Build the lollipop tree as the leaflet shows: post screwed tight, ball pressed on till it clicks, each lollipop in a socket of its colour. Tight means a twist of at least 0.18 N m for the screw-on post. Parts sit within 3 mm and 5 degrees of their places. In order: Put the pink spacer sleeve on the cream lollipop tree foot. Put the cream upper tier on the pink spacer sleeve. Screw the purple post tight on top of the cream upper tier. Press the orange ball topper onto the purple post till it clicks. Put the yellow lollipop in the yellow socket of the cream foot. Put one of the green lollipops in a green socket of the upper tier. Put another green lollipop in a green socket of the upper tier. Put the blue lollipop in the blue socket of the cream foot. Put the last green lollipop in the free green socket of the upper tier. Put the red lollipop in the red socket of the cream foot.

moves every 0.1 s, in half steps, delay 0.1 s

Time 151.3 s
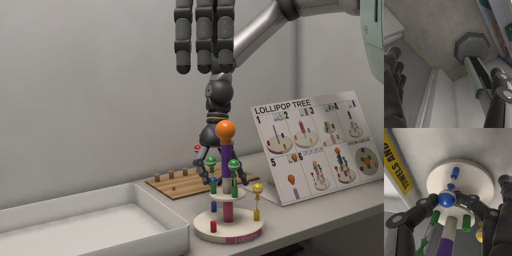C513 R510610576489594468587525542022t500478644i523578645m500518646r477586642e571499632 L506512408500600500515500599126t500576645i523426647m500426647r477426647e575431378

Rt500500499m500500499r500499501
R499498507t500497500m500502500r500498502
R496496516t500492500i500508496m500509500r500505497
R488492533t500487501i500514492m500514501r500509494e500490500
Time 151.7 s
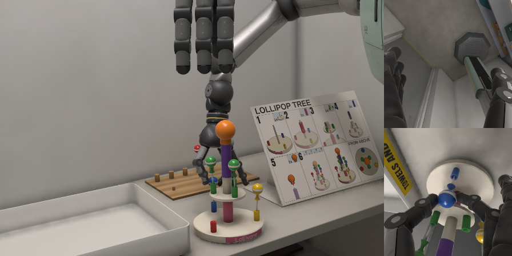C513 R510610577489594468587525542026t500476644i523578645m500520646r477586642e571499632 L506512408501600500515500599126t500576645i523426647m500426647r477426647e575432378

R482490550t500487501i500518489m500514501r500511492e501490501
R485490567500502500500i500515489r500506495e510488504
R494490583500506500500t500495500i500511492m500505500r500504497
R508488595501516499500t500498500r500504496
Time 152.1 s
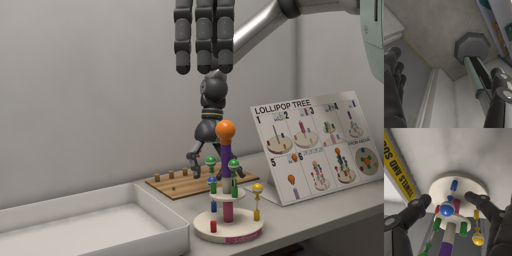C513 R506609589489594468588525541053t500464645i523597634m500534647r477594637e574496633 L506512408500600500515500599126t500576645i523426647m500426647r477426647e575431378

R521490602503526497500i500504497
R525490606501532496500r500504497
R525492603501532496500i500501499r500505496
R523492602501530496500
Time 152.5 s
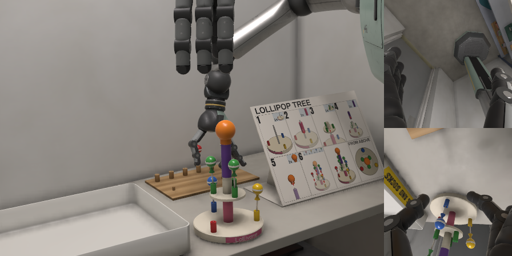C513 R510607612485595471595522523055t500463645i523602629m500536647r477596635e585496637 L507512408500600500515500599126t500576645i523426647m500426647r477426647e575431378

R523492602501532496500r500504496
R523492602501532496500r500504496
R525492603501530496500i500502498
R525492603500530494500r500502498
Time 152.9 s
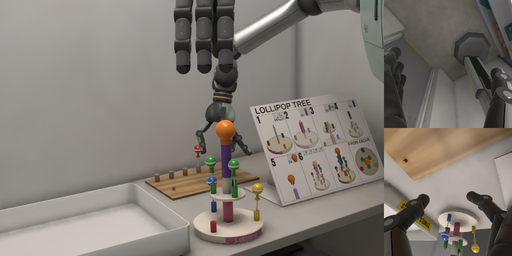C513 R515605635482595475598519500055t500463645i523601631m500536647r477598633e592496639 L506512408501600500515500599126t500576645i523426647m500426647r477426647e575431378

R526492602499532496500e501494501
R523492599500532497500e497496500
R523490602501532496500r500506495e490508499
R526492602500532494500e480516495
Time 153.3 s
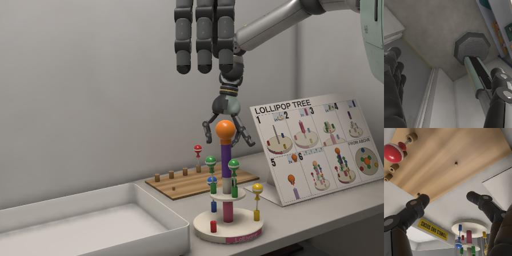C513 R520604658479596479596516476055t500463645i523601631m500536647r477597634e592497639 L506512409500600500515500599126t500576645i523426647m500426647r477426647e575431378

R525492600499530496500r500506494
R519494592500526497500r500502498
R516500578500520497500r500502498
R507512544r500502498
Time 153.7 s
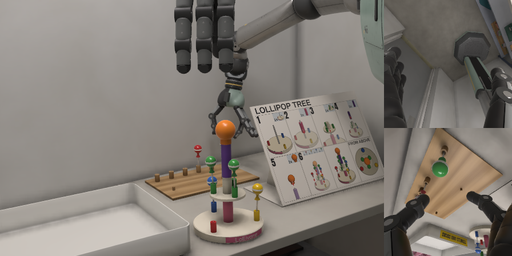C513 R525603680478596482589512456055t500463645i523601631m500536647r477600631e583501636 L506512409500600500515500599126t500576645i523426647m500426647r477426647e575431378

R499522516r500504497
R499514501
R503502497r500502498
hold
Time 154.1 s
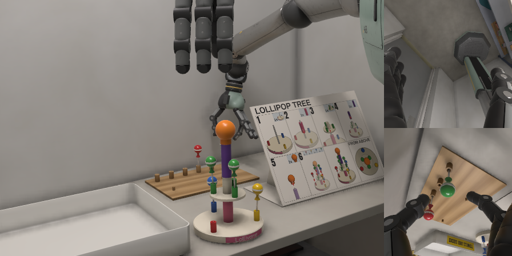C513 R525607684479596483588511454055t500463645i523601631m500536647r477603629e580505635 L506512409501600500515500599126t500576645i523426647m500426647r477426647e575431378

hold
hold
hold
hold
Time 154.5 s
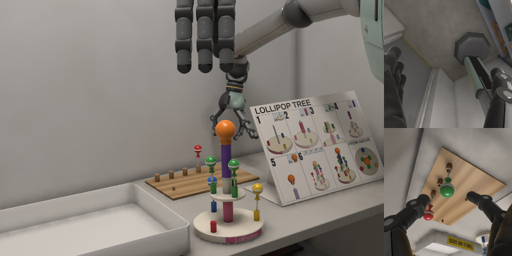C513 R526607684478596483588512454055t500463645i523601631m500536647r477603629e580505635 L507512409500600500515500599126t500576645i523426647m500426647r477426647e575431378

R499496496
R501496496500502500500
hold
hold
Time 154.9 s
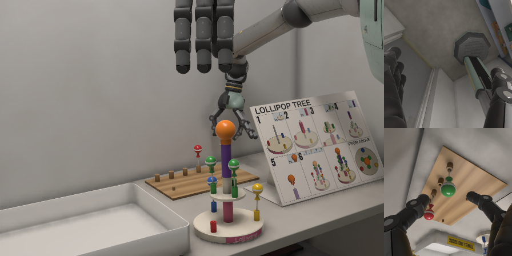C513 R525607684478596483588512453055t500463645i523601631m500536647r477603629e580504635 L506512409501600500515500599126t500576645i523426647m500426647r477426647e575431378

hold
R500508494t500503500i500502498m500497500
R497518492t500507500m500493500
R496522493t500510500m500490500
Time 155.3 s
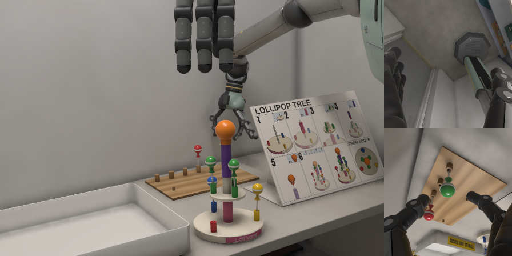C513 R525608683478596483588511453053t500464645i523601631m500534647r477603629e579506634 L506512409500600500515500599126t500576645i523426647m500426647r477426647e575431378

R497522494t500512500m500489500
R497518494t500512500m500488500
R499512496t500504499i500502498m500494499r500499501
R501504496t500513496i500499500m500481493r500495504
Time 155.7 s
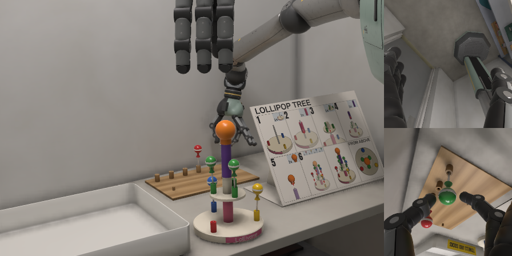C513 R524613682478596483588511453028t500476645i523600631m500522647r477603629e577509633 L506512409500600500515500599126t500576645i523426647m500426647r477426647e575431378

Rt500502500i500503498m500498500r500499500
Rt500504499m500495499
Rt500515495i500502498m500479492r500498502
Rt500525489i500497502m500464480
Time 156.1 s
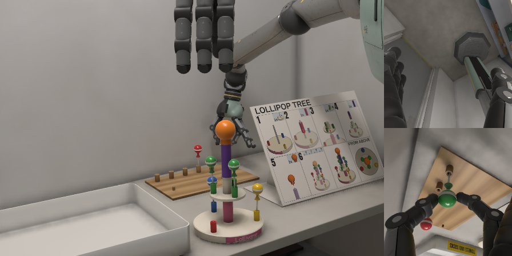C513 R524614682478596483588512453023t500478644i523600632m500519646r477601630e577509633 L506512409500600500515500599126t500576645i523426647m500426647r477426647e575431378

Rt500526488i500494505m500463479r500494505
Ri500495504m500465481r500494505
R504496499t500524490i500496503m500467483r500494505
Rt500523491m500469484r500493505
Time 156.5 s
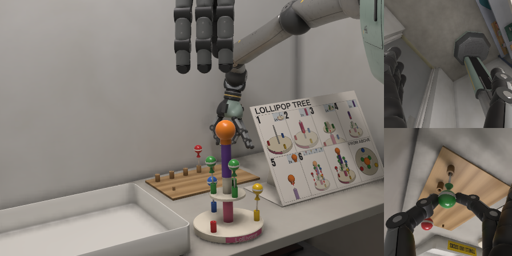C513 R524614682478596483588512453020t500479644i523593638m500517645r477595635e577509633 L506512409501600500515500599126t500576645i523426647m500426647r477426647e575431378

Rt500522491i500497502r500493504
Rt500521491m500470485r500495503
Rt500521492m500471486r500494504
R503492497t500520492i500499500m500472486r500493504
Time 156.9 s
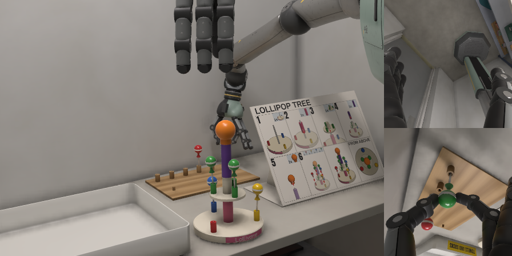C513 R524614682478596483588512453020t500479644i523589640m500517645r477587641e577509633 L506512409500600500515500599126t500576645i523426647m500426647r477426647e575431378

R504482496i500499501m500472487r500495503
R504466496i500497501m500473487r500498501
R503452497t500519492i500496502r500498501
R498446482i500497501r500499500
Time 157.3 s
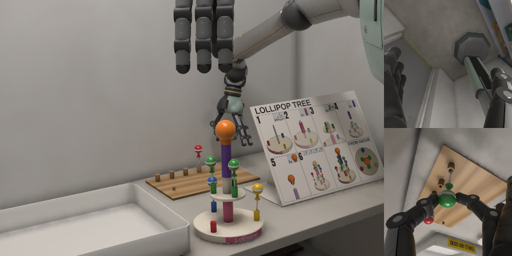C513 R524607682478596483588512453020t500479644i523585642m500517645r477582644e580504635 L506512409501600500515500599126t500576645i523426647m500426647r477426647e575431378

R493448453t500519493i500496502
R487456425i500495502r500499500
R482468407499502499500i500495502m500473488r500497501
R479476396
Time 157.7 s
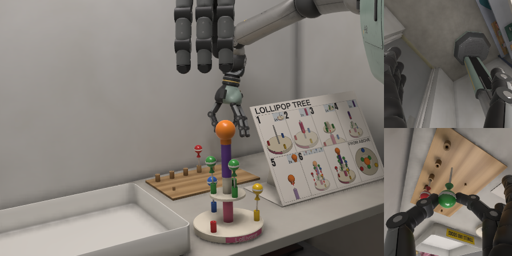C513 R521599668478596483587511453020t500479644i523580644m500517645r477580644e592497639 L507512409501600500515500599126t500576645i523426647m500426647r477426647e575431378

R478478394499502499500i500497501m500474488
R479480396499502499500
R481480394497502500500t500517493m500476489
R481480394497502500500
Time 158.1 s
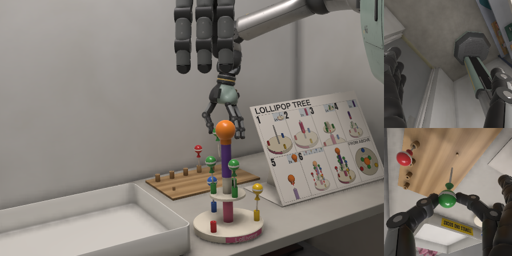C513 R516594645479596483587511451020t500479644i523577645m500517646r477578645e598496640 L506512408501600500515500599126t500576645i523426647m500426647r477426647e575431378

R481480394499502499500t500517494m500476490e489490500
R479480393499502499500e479492496
R481478394497502500500e477494497
R488480393497502500500e476494499
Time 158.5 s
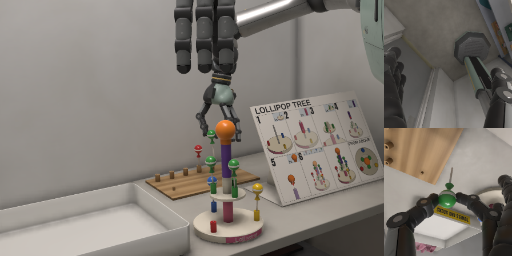C513 R511590622479596483586510449020t500479644i523577645m500517646r477578645e595494640 L506512408500600500515500599126t500576645i523426647m500426647r477426647e575431378

R495478394t500516494m500478490e477496495
R509478397499502499500t500515494m500478491e480498495
R520476397499504499500m500479491e482496499
R533476401e489494500
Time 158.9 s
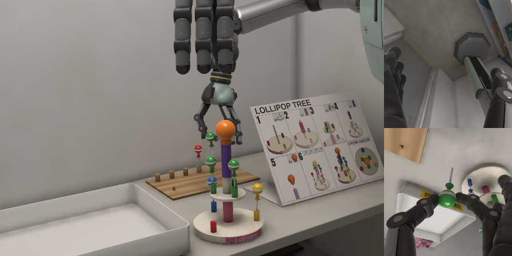C513 R512586599479596483584509447020t500479644i523577645m500517646r477578645e591493639 L506512408501600500515500599126t500576645i523426647m500426647r477426647e575431378

R544476403497502500500e493494496
R552478408
R553478409499502499500
R543486419499502499500
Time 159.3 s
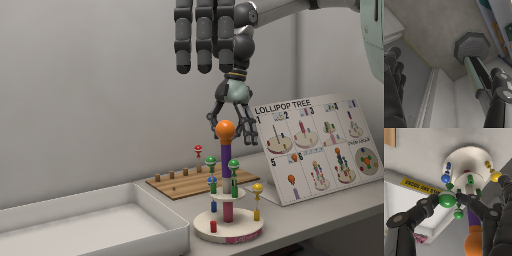C513 R522581578479596482584508446020t500479644i523577645m500517646r477578645e589492638 L507512408500600500515500599126t500576645i523426647m500426647r477426647e575431378

R525496432
R507504448
R497510466
R494508483
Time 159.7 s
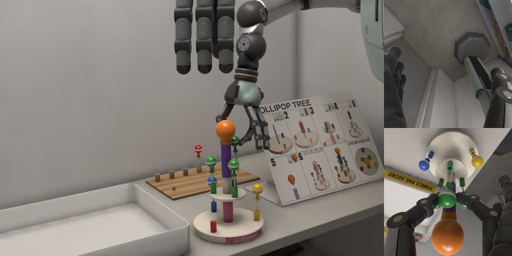C513 R524582566479596482583508445020t500479644i523577645m500517646r477578645e581492636 L506512408501600500515500599126t500576645i523426647m500426647r477426647e575431378

hold
R503500500
hold
hold
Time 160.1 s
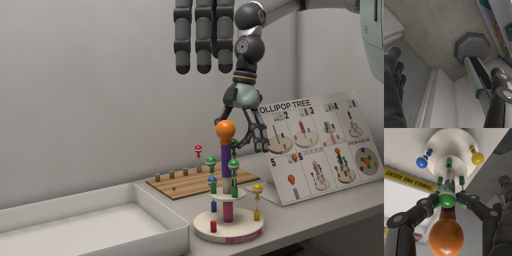C513 R524582566479596482583508445020t500479644i523577645m500517646r477578645e580493636 L506512408500600500515500599126t500576645i523426647m500426647r477426647e575431378

hold
hold
R500500500
R501500501
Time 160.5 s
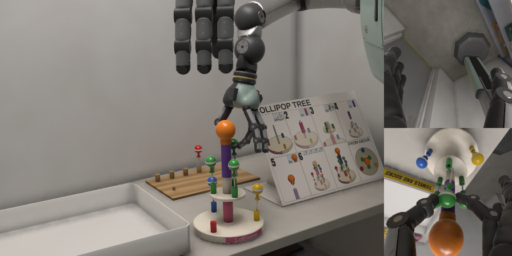C513 R523582566479596482583508445020t500479644i523577645m500517646r477578645e580493636 L506512408501600500515500599126t500576645i523426647m500426647r477426647e575431378

hold
hold
hold
R500502500501500504500
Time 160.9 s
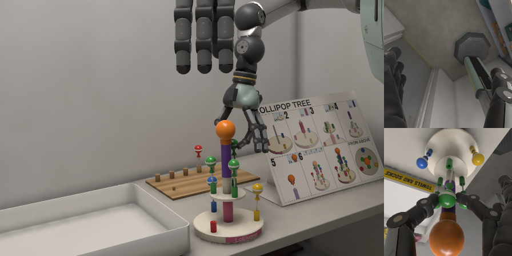C513 R524582566479596482583508445020t500479644i523577645m500517646r477578645e580493636 L506512408500600500515500599126t500576645i523426647m500426647r477426647e575431378

R500506500503500508500
R501506499504500510500
R503504500503500508500
R503502500500500506500
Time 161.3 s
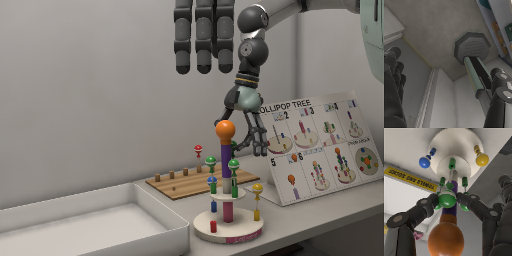C513 R523584566473595484583514446020t500479644i523577645m500517646r477578645e581494636 L506512408501600500515500599126t500576645i523426647m500426647r477426647e575431378

R501502499500500503500
R501504499
R501508501
R501510501
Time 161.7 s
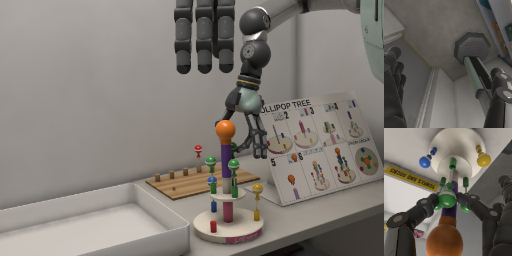C513 R523585566472595484583515446020t500479644i523577645m500517646r477578645e582495636 L506512408501600500515500599126t500576645i523426647m500426647r477426647e575431378

R503512500e494498497
R503516500
R503518500
R503520500
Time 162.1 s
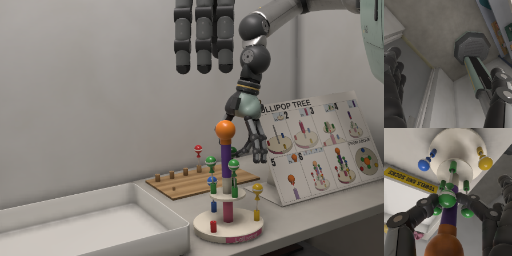C513 R523589566472595484583515446020t500479644i523577645m500517646r477578645e581495636 L506512408500600500515500599126t500576645i523426647m500426647r477426647e575431378

R501516501
R503510500
hold
hold
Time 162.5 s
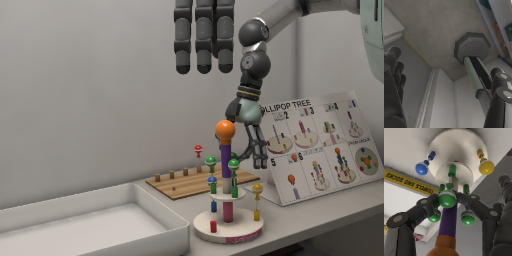C513 R523591566472595484583515446020t500479644i523577645m500517646r477578645e581496636 L506512408500600500515500599126t500576645i523426647m500426647r477426647e575431378

hold
Rt500511496m500484494
Rt500504499m500494499
Rt500499500m500501500
hold
Rt500499500
Rm500500499
R506494503t500497500i500502499m500503500r500502499
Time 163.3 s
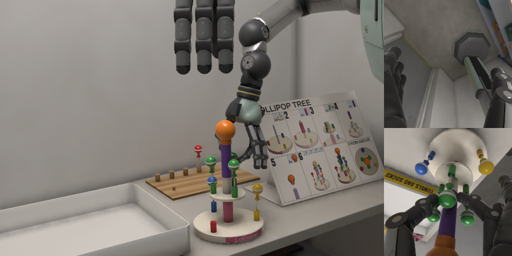C513 R523591566472595484583515446025t500477645i523577645m500519646r477578645e581496636 L506512408501600500515500599126t500576645i523426647m500426647r477426647e575431378

R509486508t500493500i500509496m500508500r500509495
R514470517t500489500i500514493m500512501r500514492
R517462531t500488500i500517490m500513500r500514492
R506472557t500491500i500515490m500510500r500512492
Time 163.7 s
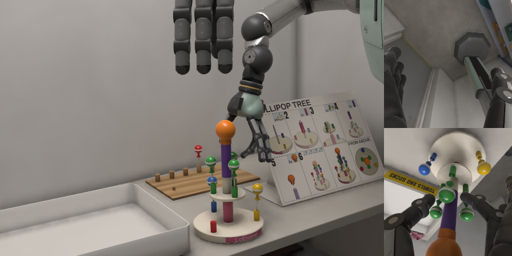C513 R525586570472595484583515446044t500468645i523591638m500530646r477591638e587495638 L506512408501600500515500599126t500576645i523426647m500426647r477426647e575431378

R488486584i500511492r500510493
R471500598503498500500i500506495r500508494
R463508601i500503497r500505496
R463512598503498500500r500502498
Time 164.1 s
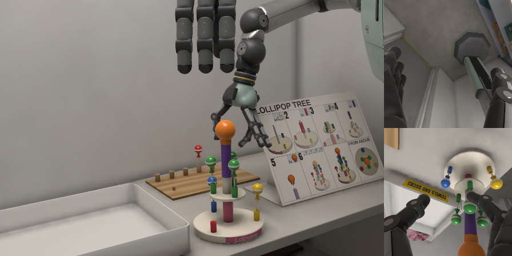C513 R520585590473595485583515447055t500463645i523600631m500536646r477602630e598494640 L507512408500600500515500599126t500576645i523426647m500426647r477426647e575431378

R465514601503498500500i500503497
R471516601503498500500i500503498r500502498
R475516602503498500500
R480518603504498501500i500503497e494498500
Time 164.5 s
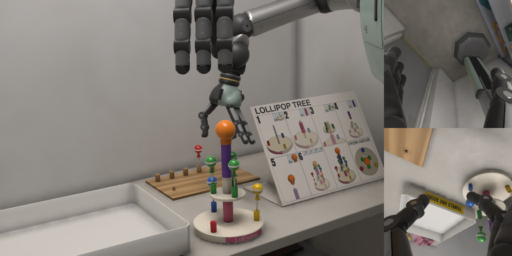C513 R513589613473595486584516449055t500463645i523601631m500536646r477601631e600495640 L506512408500600500515500599126t500576645i523426647m500426647r477426647e575431378

R482520603e489498500
R484520602504498501500i500501499e486500497
R484522602e476504496
R487522602503498500500e470506493
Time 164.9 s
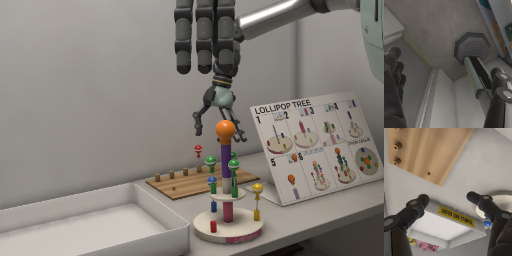C513 R509594636473595487585517450055t500463645i523603629m500536646r477601631e597495640 L506512408500600500515500599126t500576645i523426647m500426647r477426647e575431378

R488524603503498500500e460508492
R488524603e450506488
R488522601504498501500e445510485
R488522592
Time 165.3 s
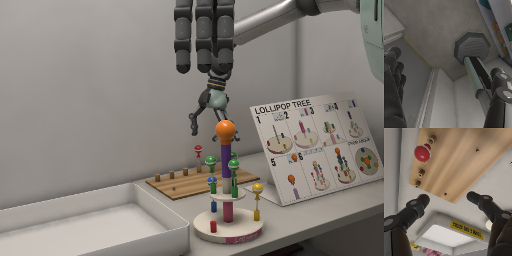C513 R506600659473596488586518452055t500463645i523603629m500536646r477601631e587497638 L506511409500600500515500599126t500576645i523426647m500426647r477426647e575431378

R491524575
R490526544
R493526516
R499516501
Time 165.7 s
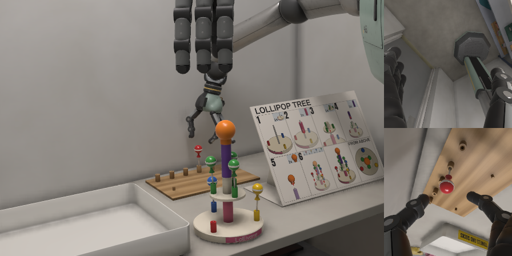C513 R504606670473596488586518453055t500463645i523603629m500536646r477601631e576502634 L506512409501600500515500599126t500576645i523426647m500426647r477426647e575431378

hold
hold
hold
hold
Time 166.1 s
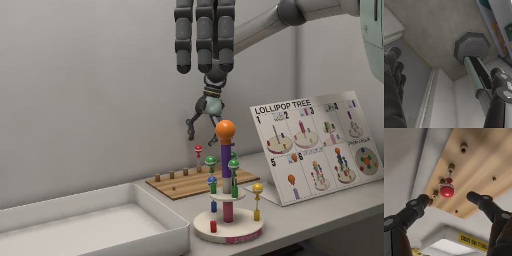C513 R504607670473596489586518452055t500463645i523603629m500536646r477601631e576503634 L507512408500600500515500599126t500576645i523426647m500426647r477426647e575431378

R500498497
hold
R501496496
hold
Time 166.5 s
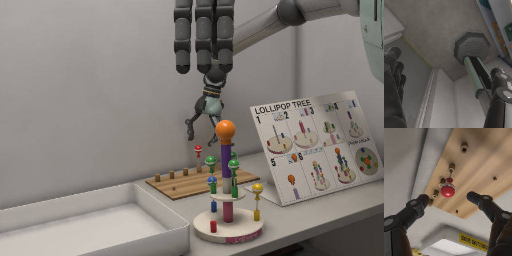C513 R504607670473596489586518452055t500463645i523603629m500536646r477601631e576503633 L506512409501600500515500599126t500576645i523426647m500426647r477426647e575431378

hold
hold
R499508496t500502500m500499500r500502498
R496518493t500505500m500495500
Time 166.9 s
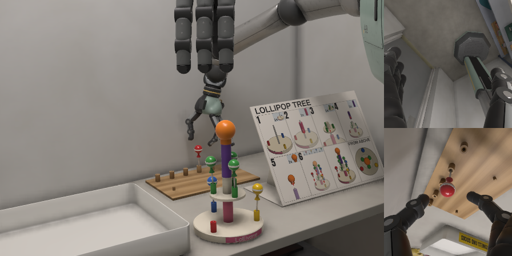C513 R503608670473596489586518452055t500463645i523603629m500536646r477601631e575503633 L507512408500600500515500599126t500576645i523426647m500426647r477426647e575431378

R496522493t500508500m500492500
R494522494t500511500m500489500r500502498
R494516494t500512500m500489500
R500512497t500511500m500489500
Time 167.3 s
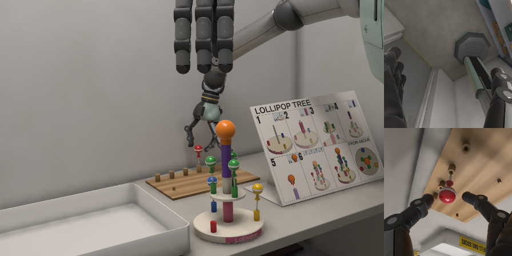C513 R502613669473596489586518452034t500473645i523603629m500525646r477600631e573507631 L506512409501600500515500599126t500576645i523426647m500426647r477426647e575431378

R500506497t500507498i500498502m500490497r500501499
Rt500501500i500501500m500500501r500502498
Rt500504499i500499500m500495499
Rt500515495i500497502m500480493r500500499
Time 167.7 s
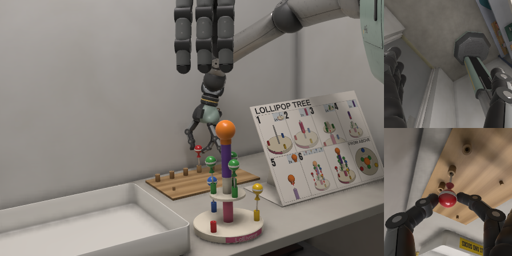C513 R501614669473596489586518452025t500478645i523602629m500520646r477599632e572507631 L506512408500600500515500599126t500576645i523426647m500426647r477426647e575431378

Rt500524490i500495505m500465482r500498502
Rt500526488i500495504m500463479r500495504
R504496499t500524489i500495504m500466482r500495504
Rt500521491i500494504m500470485r500494504
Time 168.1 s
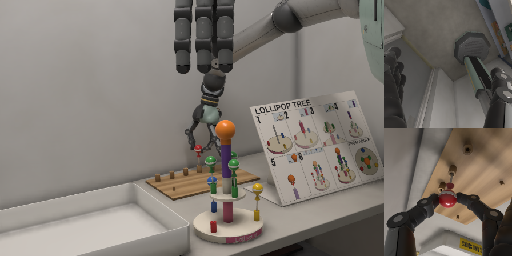C513 R501614669473596489586518452019t500480644i523595636m500517646r477594636e572507631 L506512409501600500515500599126t500576645i523426647m500426647r477426647e575431378

R506496497t500519492i500494504m500472487r500495503
Rt500518493m500474488r500496502
Ri500495503m500475489r500494503
Rt500517494i500495503m500476489r500493504
